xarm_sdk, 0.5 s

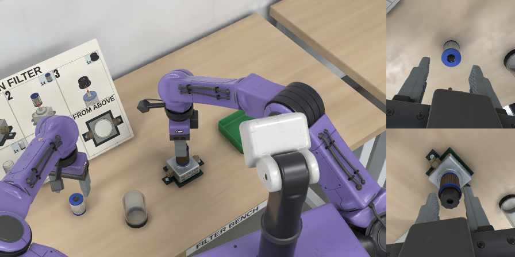R 553 -25 116, 0 0 -100, -92 39 0, 40. L 551 266 97, 0 0 -100, -57 -82 0, 62. Base. Camera -369 321 1300, 61 -25 -75, -40 -92 -2
right.set_servo_cartesian([552.7, -25.4, 115.6, 180.0, 0.0, -112.8])
right.set_gripper_position(360)
left.set_servo_cartesian([550.5, 266.0, 96.7, -179.8, 0.0, -34.7])
left.set_gripper_position(559)
base.move(0.0, 0.0, 0.0)

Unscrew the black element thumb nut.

right.set_servo_cartesian([552.9, -25.3, 115.5, 180.2, -0.1, -114.9])
right.set_gripper_position(0)
left.set_servo_cartesian([550.6, 265.8, 96.8, -179.8, 0.0, -34.7])
